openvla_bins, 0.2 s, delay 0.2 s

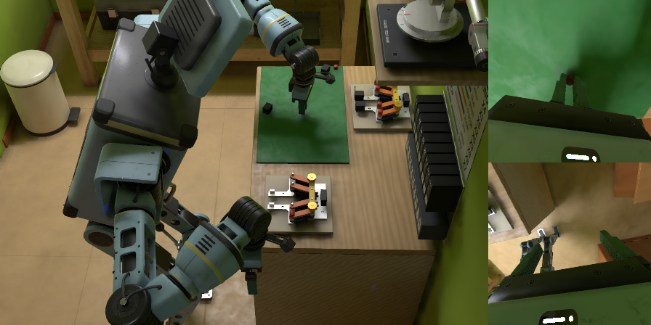R 23 251 1543, 5 64 76, -5 77 -64, 110. L 193 -179 2137, 5 65 76, -31 74 -60, 14. Base. Camera 1563, -5 -64 -76

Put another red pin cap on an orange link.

128 128 128 128 128 128 255 122 154 96 129 137 138 0 128 128 128
